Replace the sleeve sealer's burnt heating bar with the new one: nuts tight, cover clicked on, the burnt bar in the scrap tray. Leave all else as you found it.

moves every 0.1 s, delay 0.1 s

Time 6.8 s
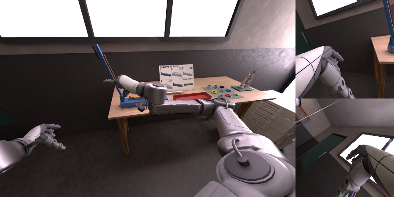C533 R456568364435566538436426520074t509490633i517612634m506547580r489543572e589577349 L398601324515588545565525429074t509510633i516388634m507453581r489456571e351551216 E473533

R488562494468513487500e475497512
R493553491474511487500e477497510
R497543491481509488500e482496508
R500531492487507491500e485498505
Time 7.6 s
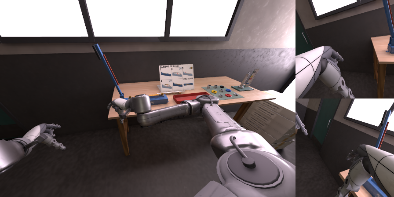C533 R453597359459591512431461561074t509490633i517612634m506547580r489543572e578576354 L398600324516588545565525429074t509510633i516388634m507453581r489456571e351551216 E473533

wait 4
R502498499
hold
hold
hold
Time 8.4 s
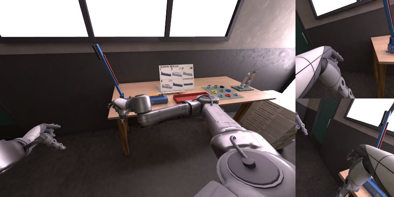C533 R454597359459591512431461561074t509490633i517612634m506547580r489543572e578576354 L398600324516588545565525429074t509510633i516388634m507453581r489456571e351551216 E473533

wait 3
E503501
E521505
E551513
E580520
E594524
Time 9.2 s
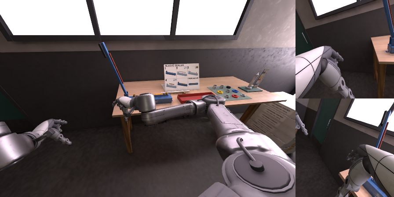C534 R470597364461591517439461569074t509490633i517612634m506547580r489543572e592575344 L410600336521588543556525421074t509510633i516388634m507453581r489456571e351550234 E479535

E586522
E558515
hold
hold
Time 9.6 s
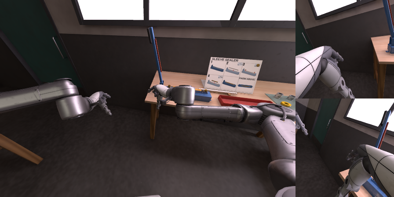C539 R516595368469591528465461585074t509490633i517612634m506547580r489543572e625573309 L451598361534588534527525407074t509510633i516388634m507453581r489456571e361549285 E499540

hold
hold
hold
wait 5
B501499499
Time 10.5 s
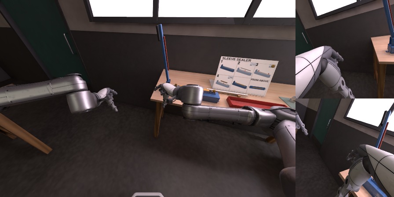C540 R519595368469591529467461586074t509490633i517612634m506547580r489543572e627573307 L454598363534588533525525407074t509510633i516388634m507453581r489456571e362549288 E500540

B504495497
B509487493
B515478488
B520471483
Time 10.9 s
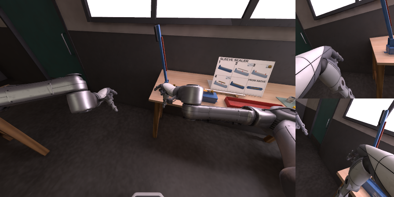C539 R519594368470591529467461586074t509490633i517612634m506547580r489543572e629573307 L454598363535588533525525407074t509510633i516388634m507453581r489456571e364549290 E500540

B525464479
R501500499 B530457475
B533452472
B535448470
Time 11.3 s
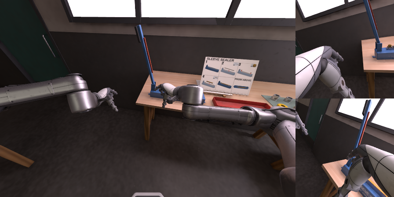C540 R519595368470591529467461586074t509490633i517612634m506547580r489543572e624573306 L454598363535588533525525407074t509510633i516388634m507453581r489456571e360549286 E500540

B537445468
B539443467
B539443467
B538444468
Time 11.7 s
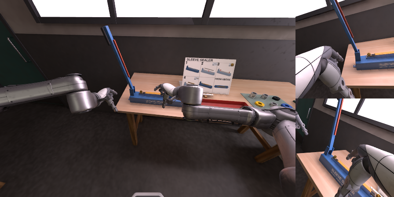C540 R519595368469591529467461586074t509490633i517612634m506547580r489543572e627573306 L454598363535588533525525407074t509510633i516388634m507453581r489456571e362549288 E500540

B536447469
R500498497500500500500 B534450471
B531455473
B527460477
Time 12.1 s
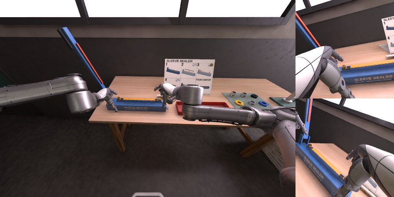C540 R519595367469591529467461586074t509490633i517612634m506547580r489543572e626573306 L453598362534588533525525407074t509510633i516388634m507453581r489456571e362548288 E500540

B523467481
B518475485
B512483489
B506491495
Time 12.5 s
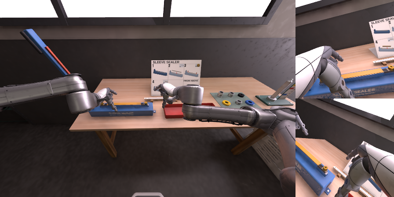C540 R518595367469591529467461586074t509490633i517612634m506547580r489543572e626573306 L453598362534588533525525407074t509510633i516388634m507453581r489456571e361548287 E500540

R497498498
hold
hold
L501500500
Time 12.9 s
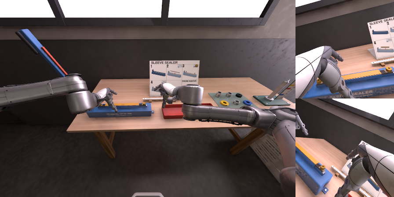C540 R519595368469591529467461586074t509490633i517612634m506547580r489543572e627573307 L454598363535588533525525407074t509510633i516388634m507453581r489456571e363549289 E500540

hold
hold
hold
hold
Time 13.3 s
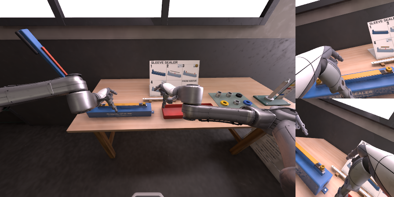C540 R519595368469591529467461586074t509490633i517612634m506547580r489543572e627573307 L454598362534588533525525407074t509510633i516388634m507453581r489456571e362549288 E500540

hold
hold
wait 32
L502503504497503499500t501496501i500506501
L503508510494506499500t501493501i500509501
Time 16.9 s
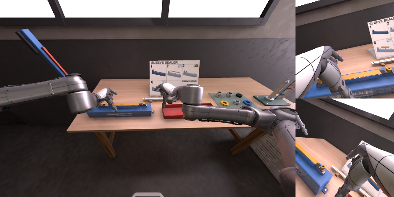C540 R519595368469591529467461586074t509490633i517612634m506547580r489543572e627573307 L454598363535588532525524406074t509510633i516388634m507453581r489456571e362549288 E500540

L504512515491508498500t502490501i500512501
L505515518489509498500t502489500i500511500
L505515518489510497500t502490500i500511500
L504515516490510497500t502491500i500510500
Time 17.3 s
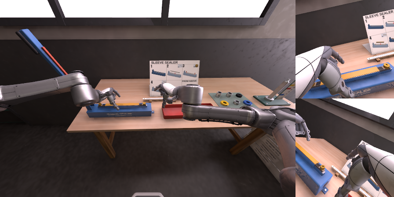C540 R519595368469591529467461586074t509490633i517612634m506547580r489543572e627573307 L456605369540591515513510401054t511498634i516403635m507453581r489456571e364550292 E500540

L503513512494507498500t502491500i500510500
L502511507497504498500t502490500i500511500
L501511503498502499500t502490500i500511500
L501510501498501499500t502491500i500505500
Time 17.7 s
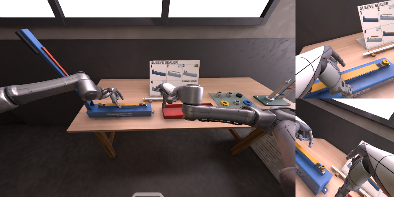C540 R519595368469591529467461586074t509490633i517612634m506547580r489543572e627573306 L457610373544590503504501400036t512487634i516416635m507453581r489456571e366552294 E500540

L501511500t501497500i500501500
L501510499t500492499i501512498m500500498r500500499
L500506499t500503500i500502500m500500499r501500500
Lt500501500m500501500
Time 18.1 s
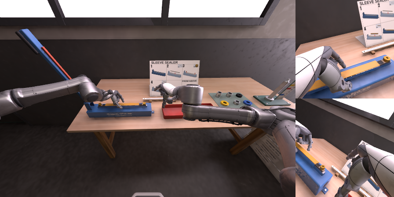C540 R519595368469591529467461586074t509490633i517612634m506547580r489543572e627573307 L457615373544590501504499400024t514478634i517424635m507453579r489456571e367555295 E500540

Lt500499501m500500501
hold
L501499499t501497500r499500500
hold
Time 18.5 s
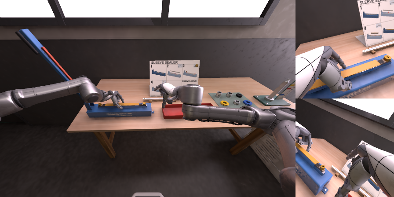C540 R519595368469591529467461586074t509490633i517612634m506547580r489543572e627573307 L457615374544590501504499400025t514478635i517421635m507453580r490456571e367555295 E500540

L501499498
L501498498
hold
hold
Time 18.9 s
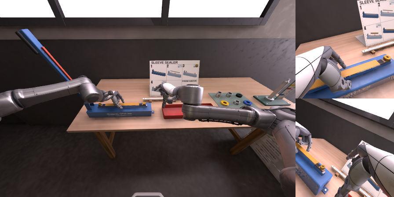C540 R519595368469591529467461586074t509490633i517612634m506547580r489543572e627573307 L457615373544590501504500400024t514477634i517421635m507453580r489457571e367555295 E500540

L501499499
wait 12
L500500499t500499500i499501500
L499501499t501496500i500505500
hold
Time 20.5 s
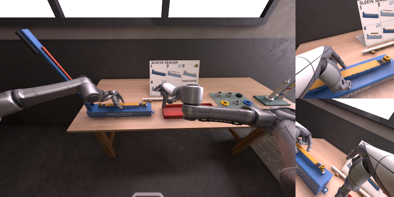C540 R519595368469591529467461586074t509490633i517612634m506547580r489543572e627573307 L457615373544590501504499400023t514477634i516422636m507453580r489457571e367555295 E500540

L500500499t501496500i500506500
Lt501496500i500505500
Lt501496500i500505500
Lt501496500i500506500
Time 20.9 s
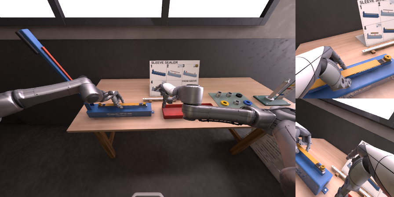C540 R519595368469591529467461586074t509490633i517612634m506547580r489543572e627573307 L457616373544590501504499400014t515471634i517429636m507453580r489457571e367555295 E500540

Lt501496500i500506500
Lt501496500i500506500
Lt501496500i500501499
Lt500494499i501509498
Lt501482494i503521492m500500497r500500497
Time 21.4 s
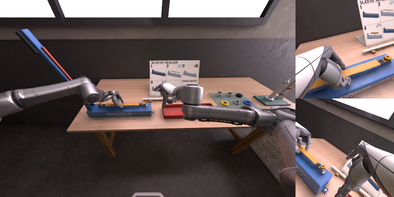C540 R519595368469591529467461586074t509490633i517612634m506547580r489543572e627573307 L457616374544590501504499400008t516467634i516433636m507453580r489456571e367555295 E500540

Lt503471488i506532486
Lt504468487i507534484m500500496r500500497
L501498498t503468487m500500497r500500497
L500496498t503468487m500500497r500500497
L500493499t503468487m500500497r500500497
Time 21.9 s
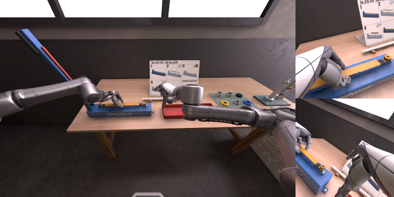C540 R519595368469591529467461586074t509490633i517612634m506547580r489543572e627573306 L457616373544590501504499400007t516466634i517434636m507452575r489456566e367555295 E500540

L501491499t503469487i507534484m500500497r500499497
L501487498t503468486m500500497r500499497
L500485497t503468486m500500497r500499497
L501484494t503468486m500500497r500499497
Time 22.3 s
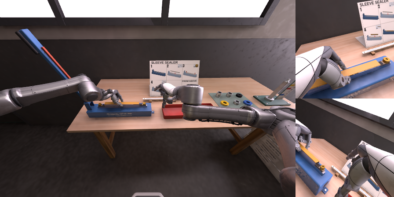C540 R519595368469591529467461586074t509490633i517612634m506547580r489543572e627573307 L457611373544590501504500400007t516467634i517434635m507452572r489455563e366553295 E500540

L501487485t503468486m500500497
L501493475t503468486m500500497r500499498
L501499466t503468487m500499498r500499499
L502503463t503468487
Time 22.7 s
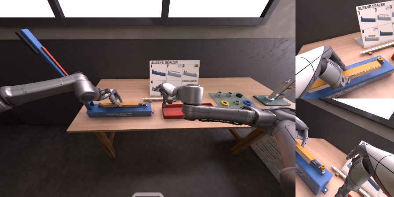C540 R519595368469591529467461586074t509490633i517612634m506547580r489543572e627573306 L458608364544590502504500400007t516467634i517434635m507452568r489454560e363550290 E500540

L502507465t503468487r500499500
L501511471t503468486
L501516479t503468486e497503496
L501520486t503468486e499507499
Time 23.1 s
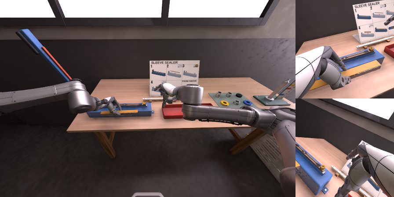C540 R519595368469591529467461586074t509490633i517612634m506547580r489543572e627573307 L458612353544590502504500400008t516467634i517434635m507451568r489453560e361550286 E500540

L501525492500501501500t503468487
L500528496t503468487
L500529498t503468487
L501525499t503468487
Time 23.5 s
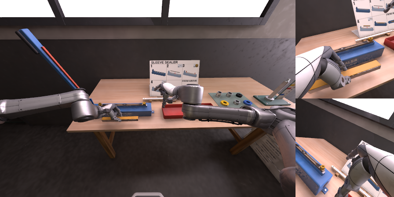C540 R519594368469591529467461586074t509490633i517612634m506547580r489543572e627573307 L458625350544590501503500400008t516467634i517434635m507451568r489453560e361557286 E500540

L501518499t503468487
L501511498t503468487
L500506498t503468487
L500504499t503468487
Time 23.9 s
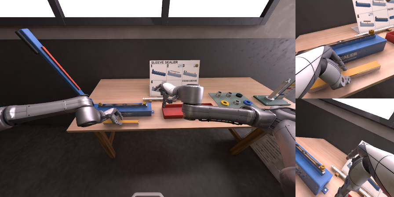C540 R519595368469591529467461586074t509490633i517612634m506547580r489543572e627573307 L458631350544590501503500400008t516467634i517434635m507451568r489453560e361561286 E500540

L500503499t503468487
L500503499t503468487
Lt503468487
Lt503468487
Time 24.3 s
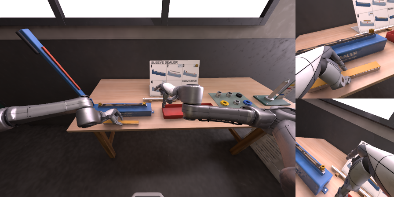C540 R519595368469591529467461586074t509490633i517612634m506547580r489543572e627573307 L458632350544590502503500400008t516467634i517435635m507451568r489453560e361562286 E500540

Lt503468487
Lt503468487
Lt503468487
Lt503468487
Lt503468487
Lt503468487
Lt503468487
Lt503468487
Lt503468487
Lt503468487
Lt502468487i506532485
L500499499500500500500t502468487
Lt502468487
Lt503467486i506533484
Lt503467486
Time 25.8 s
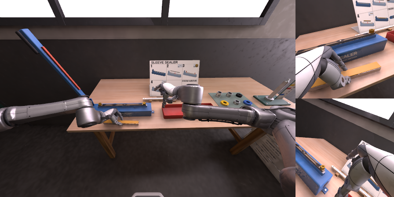C540 R519595368469591529467461586074t509490633i517612634m506547580r489543572e627573307 L458631350544590502503500400008t516467634i517435636m507451568r489453560e361561286 E500540

Lt503467486
Rt501504501i500492502 L501500499t502478492i504522491
Rt501508501i499488502 Lt500495499i501505499
Rt502510500i500486501 Lt500501500i499500500
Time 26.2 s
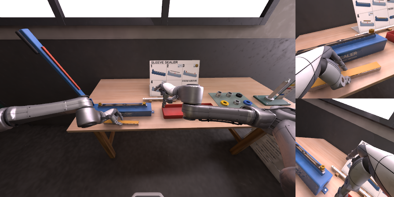C540 R519594368469591529467461586069t509492634i517608635m506547580r489543572e627573307 L458631350544590502503500400008t516467634i518434636m507451568r489453560e361561286 E500540

Rt502511500i500488499 Li499499500
Rt502510500i500490496 Lt500500499
Rt502510497i500490493 Lt500500499i500499500
Rt502510493i499490490 Lt499503500i499497500
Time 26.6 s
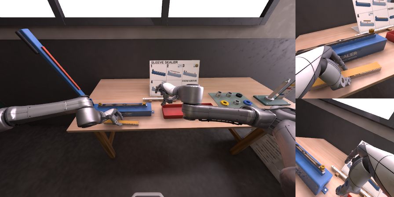C540 R519595368469591529467461586048t511505634i517592633m506547580r489543572e627573307 L458631350544590502503500400011t515469634i518432636m507451568r489453560e361561286 E500540

Rt503510490i500490492 Lt499507500i499492499m500502503r500502504
Rt503510491i501490495 Lt498509500i499490499m500501504r500503507
Rt502510494i501490498 Lt499505500i499493499m500501508r500503507
Rt502509498i501494500 Li500497500m500501508r500501506
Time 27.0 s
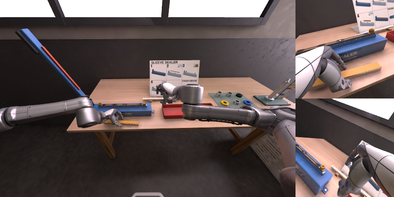C540 R519594368469591529467461586026t515520623i517577624m506547580r489543572e627573307 L458632350544590502503500400023t514477634i516423635m507453572r489456566e361562286 E500540

Ri501495500 Lm500500507r500500504
Rt501504500 Lm500501503r500500503
Rt501503500 Lm500499502
Rt499497500i500498500 Lr500500501
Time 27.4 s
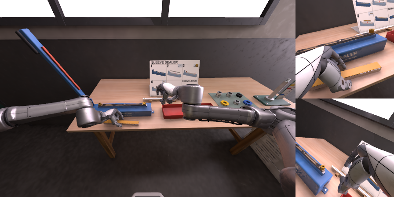C540 R519594368469591529467461586017t516526622i518572624m507547580r489543572e627573307 L458632350544590502503500400023t514477634i517422635m507454579r489456571e361562286 E500540

Rt500505498i501490496m500500498r500500498
Rt500502500i499500500m500501500r500500499
Rt500506499i500497499m500500499
R500500499t500501501i499505502m500500501r500500501 L500498499
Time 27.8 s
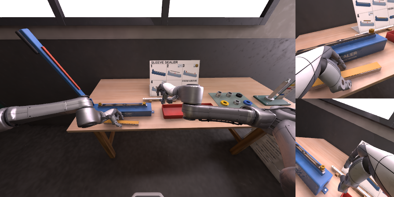C540 R519594368469591529467461586013t516529622i518569623m507547580r489543570e627573307 L458632350544590502503500400023t514477634i517422635m507453580r489456571e361562286 E500540

R498500500499502499500 L500493499
R495501501497504498500 L500487499
R491502502496507498500 L498479499501500501500
R488502503495509497500 L496471500502500502500
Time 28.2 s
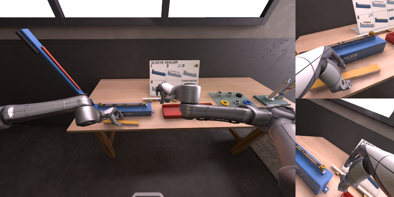C540 R517595368472592527470465589014t516529622i518572624m507547580r489543571e625573309 L458628350543590502503500400023t514477634i517422635m507453580r489456571e361560286 E500540

R487503504494510496500 L494462500504500504500
R486503504494510496500 L490458501506500505500
R486504504493510496500 L487461503506501507500
R486504504493511496500 L484467506504502508500
